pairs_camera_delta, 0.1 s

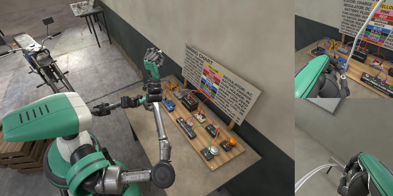R 57 -221 703, 54 -83 9, -70 -51 -49, 0, tips 18 35 106, 19 56 108, 6 45 63, -10 43 56, -22 42 50. L 49 66 1015, 71 62 34, -30 71 -64, 0, tips 17 -35 105, 19 -55 108, 7 -45 63, -10 -42 56, -22 -41 51. Base. Camera 984, -8 -69 -72

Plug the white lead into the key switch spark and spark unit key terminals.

R: position x=+1 y=+2 z=+3 rotation rx=-0.3 ry=-0.7 rz=+0.7 grip=+1 thumb thumb_x=+0 thumb_y=+8 thumb_z=-3 index index_x=+1 index_y=-7 index_z=-4 middle middle_x=+0 middle_y=+0 middle_z=+0 ring ring_x=+0 ring_y=-1 ring_z=+0 little little_x=+0 little_y=+0 little_z=+0 | L: position x=-1 y=-17 z=+14 rotation rx=-0.4 ry=+1.1 rz=+1.0 thumb thumb_x=+2 thumb_y=-17 thumb_z=-8 index index_x=+3 index_y=+17 index_z=-12 middle middle_x=+0 middle_y=+0 middle_z=+0 ring ring_x=+0 ring_y=+0 ring_z=+0 little little_x=+0 little_y=+0 little_z=+0
